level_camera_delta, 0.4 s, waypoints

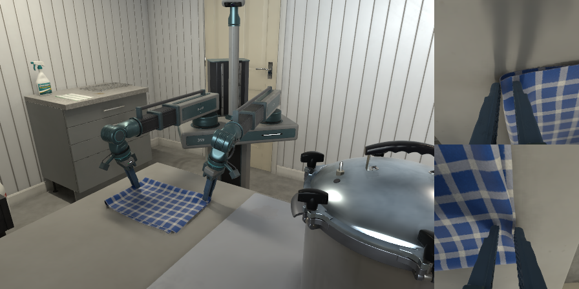R -331 572 1089, 17 95 25, -71 -6 70, 20. L -41 573 991, -24 96 15, -55 0 -84, 16. Camera 597, 0 35 94, 100 1 0

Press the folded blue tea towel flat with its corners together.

R501498500506499509500 L501496499503500505500
